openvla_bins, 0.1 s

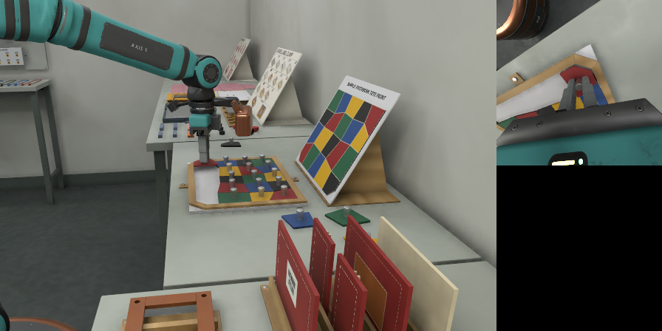R -117 -24 1180, 1 95 32, 12 -31 94, 13. Camera 383, -1 -95 -31

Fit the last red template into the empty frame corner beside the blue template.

128 129 129 128 128 128 0
